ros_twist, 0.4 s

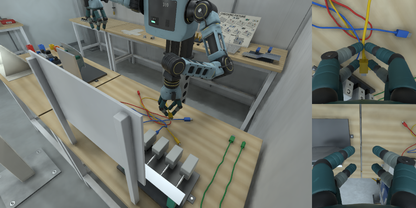R 397 -199 1148, 0 0 -100, -8 100 0, 29, tips 19 -23 131, 19 22 131, -19 23 131, -19 -23 131. L 439 331 898, 0 1 -100, -78 63 1, 0, tips 18 8 130, 19 -8 129, -19 -14 131, -19 14 131. Base. Camera 872 618 1360, -59 -50 -64, -66 75 2

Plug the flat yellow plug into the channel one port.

right_twist: {linear: {x: 0.000, y: -0.001, z: 0.000}, angular: {x: 0.00, y: 0.00, z: 0.00}}
right_gripper: {position: 0.029}
right_thumb: {thumb_x: 0.000, thumb_y: 0.000, thumb_z: 0.000}
right_index: {index_x: 0.000, index_y: 0.000, index_z: 0.000}
right_middle: {middle_x: 0.000, middle_y: 0.000, middle_z: 0.000}
right_ring: {ring_x: 0.000, ring_y: 0.000, ring_z: 0.000}
left_twist: {linear: {x: 0.020, y: -0.123, z: 0.000}, angular: {x: -0.01, y: 0.01, z: -0.63}}
left_gripper: {position: 0.000}
left_thumb: {thumb_x: 0.000, thumb_y: 0.000, thumb_z: 0.000}
left_index: {index_x: 0.000, index_y: 0.000, index_z: 0.000}
left_middle: {middle_x: 0.000, middle_y: 0.000, middle_z: 0.000}
left_ring: {ring_x: 0.000, ring_y: 0.000, ring_z: 0.000}
cmd_vel: {linear: {x: 0.000, y: 0.000}, angular: {z: 0.000}}
